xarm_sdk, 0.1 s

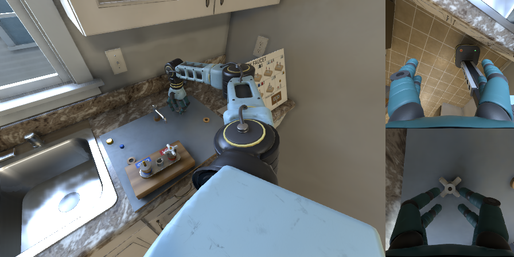R 438 -592 52, 0 0 -100, -100 3 0, 33, tips 19 -25 131, 19 24 131, -19 24 131, -19 -24 131. L 350 320 330, 0 0 -100, 0 -100 0, 112, tips 19 66 131, 19 -66 131, -19 -66 131, -19 66 131. Base. Head -63 47. Camera 89 -72 564, 31 -61 -73, -89 -45 0
right.set_servo_cartesian([438.0, -591.6, 51.9, 179.8, -0.2, -92.0])
right.set_gripper_position(251)
right.move_thumb(18.6, -24.7, 131.3)
right.move_index(18.6, 24.4, 130.8)
right.move_middle(-18.6, 24.4, 131.2)
right.move_ring(-18.6, -24.2, 131.2)
left.set_servo_cartesian([350.0, 320.3, 329.5, 180.0, 0.1, 0.0])
left.set_gripper_position(850)
left.move_thumb(18.6, 66.1, 131.0)
left.move_index(18.6, -66.1, 131.0)
left.move_middle(-18.6, -66.1, 131.0)
left.move_ring(-18.6, 66.1, 131.0)
base.move(0.0, 0.0, 0.0)
head.move(-62.9, 47.0)

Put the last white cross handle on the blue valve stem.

right.set_servo_cartesian([437.9, -591.7, 51.9, 179.8, -0.2, -92.0])
right.set_gripper_position(255)
right.move_index(18.6, 24.9, 130.8)
right.move_middle(-18.6, 24.5, 131.3)
right.move_ring(-18.6, -23.8, 130.8)
left.set_servo_cartesian([349.9, 320.2, 329.6, 180.0, 0.1, 0.0])
base.move(-0.1, 0.0, 0.0)
